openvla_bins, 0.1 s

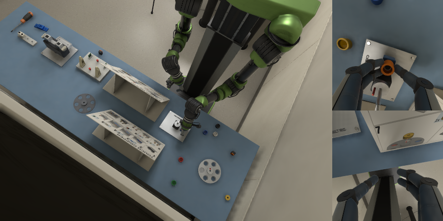R 53 -151 1384, -11 34 93, -79 -60 12, 41, tips 0 -29 146, 12 29 146, -12 29 146. L 111 114 1338, -8 34 94, -32 88 -35, 19, tips 0 20 145, 12 -16 146, -12 -15 146. Base. Camera 1328, 11 -34 -93

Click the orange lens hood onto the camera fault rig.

128 128 128 128 128 128 83 128 128 128 128 128 128 128 128 128 128 128 128 128 128 128 44 128 129 128 128 126 128 128 126 128 128 128 128
